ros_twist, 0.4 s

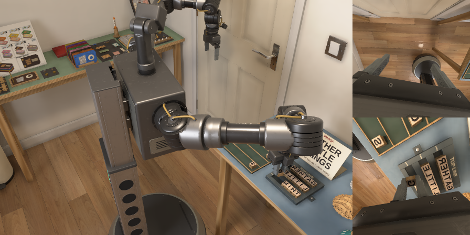R 476 -319 64, 0 0 -100, 100 -5 0, 23. L 524 426 225, 0 0 -100, 0 -100 0, 110. Base. Camera -189 -1001 1070, 25 73 -63, 93 -36 -4

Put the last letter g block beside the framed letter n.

right_twist: {linear: {x: 0.009, y: -0.031, z: -0.012}, angular: {x: 0.00, y: -0.02, z: 0.44}}
right_gripper: {position: 0.000}
left_twist: {linear: {x: 0.000, y: 0.000, z: 0.000}, angular: {x: 0.00, y: 0.00, z: 0.00}}
left_gripper: {position: 0.110}
cmd_vel: {linear: {x: 0.000, y: 0.000}, angular: {z: 0.000}}
